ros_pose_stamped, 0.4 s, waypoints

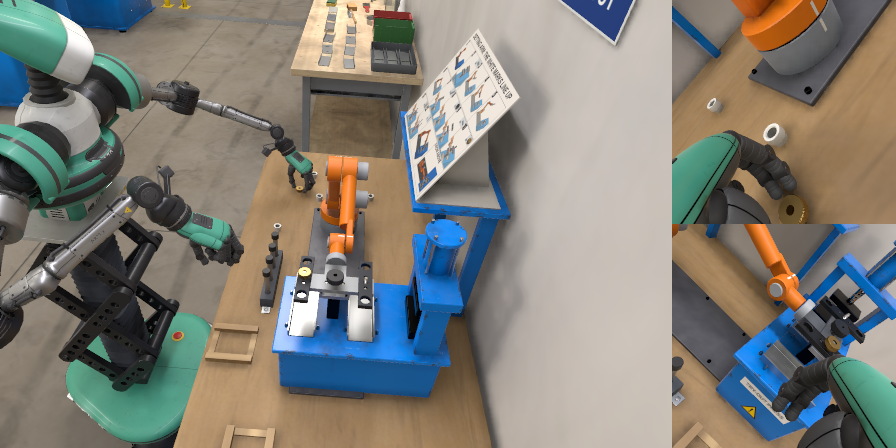R 434 -243 313, 1 1 -100, 98 20 1, 37, tips 15 21 124, 24 73 125, 7 73 126, -10 40 66, -21 39 60. L 530 451 20, -1 0 -100, -93 38 1, 33, tips 15 -23 124, 23 -70 126, 6 -71 125, -10 -41 66, -21 -40 59. Base. Camera 687 -917 1005, -1 77 -64, 100 6 6
right_pose: {position: {x: 0.4339, y: -0.2427, z: 0.3134}, orientation: {x: 0.632, y: 0.775, z: 0.005, w: 0.002}}
right_gripper: {position: 0.0371}
right_thumb: {thumb_x: 0.0150, thumb_y: 0.0207, thumb_z: 0.1242}
right_index: {index_x: 0.0239, index_y: 0.0727, index_z: 0.1251}
right_middle: {middle_x: 0.0066, middle_y: 0.0730, middle_z: 0.1255}
right_ring: {ring_x: -0.0102, ring_y: 0.0400, ring_z: 0.0662}
right_little: {little_x: -0.0215, little_y: 0.0386, little_z: 0.0598}
left_pose: {position: {x: 0.5296, y: 0.4507, z: 0.0205}, orientation: {x: 0.557, y: -0.830, z: -0.004, w: 0.002}}
left_gripper: {position: 0.0332}
left_thumb: {thumb_x: 0.0150, thumb_y: -0.0225, thumb_z: 0.1242}
left_index: {index_x: 0.0233, index_y: -0.0704, index_z: 0.1256}
left_middle: {middle_x: 0.0058, middle_y: -0.0709, middle_z: 0.1253}
left_ring: {ring_x: -0.0100, ring_y: -0.0407, ring_z: 0.0661}
left_little: {little_x: -0.0212, little_y: -0.0395, little_z: 0.0590}
base: {forward: 0.0000, left: 0.0000, turn_left: 0.000}

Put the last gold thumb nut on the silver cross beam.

right_pose: {position: {x: 0.4344, y: -0.2426, z: 0.3126}, orientation: {x: 0.636, y: 0.772, z: 0.007, w: 0.002}}
right_thumb: {thumb_x: 0.0150, thumb_y: 0.0210, thumb_z: 0.1242}
right_index: {index_x: 0.0239, index_y: 0.0731, index_z: 0.1251}
right_middle: {middle_x: 0.0066, middle_y: 0.0737, middle_z: 0.1255}
right_ring: {ring_x: -0.0102, ring_y: 0.0400, ring_z: 0.0659}
right_little: {little_x: -0.0210, little_y: 0.0391, little_z: 0.0595}
left_pose: {position: {x: 0.5296, y: 0.4507, z: 0.0185}, orientation: {x: 0.558, y: -0.830, z: -0.004, w: 0.001}}
left_gripper: {position: 0.0212}
left_thumb: {thumb_x: 0.0150, thumb_y: -0.0305, thumb_z: 0.1242}
left_index: {index_x: 0.0233, index_y: -0.0614, index_z: 0.1257}
left_middle: {middle_x: 0.0058, middle_y: -0.0629, middle_z: 0.1253}
left_ring: {ring_x: -0.0100, ring_y: -0.0407, ring_z: 0.0662}
left_little: {little_x: -0.0212, little_y: -0.0396, little_z: 0.0585}
base: {forward: -0.0002, left: 0.0004, turn_left: 0.000}
